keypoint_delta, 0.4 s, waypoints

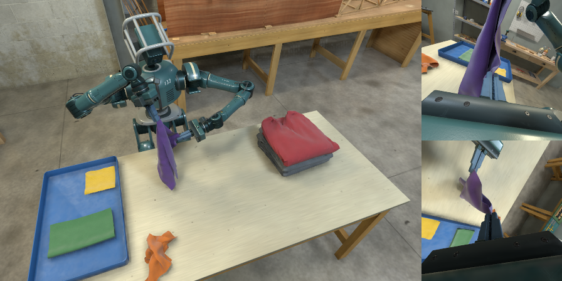R -233 689 836, 35 89 -29, 82 -44 -36, 2. L -155 872 905, -90 18 -40, -43 -12 89, 2. Base. Camera 1938, 0 70 71, 100 0 0

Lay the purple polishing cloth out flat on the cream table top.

R498504494506499503498503505 L538486485495512531486508536 B500500500
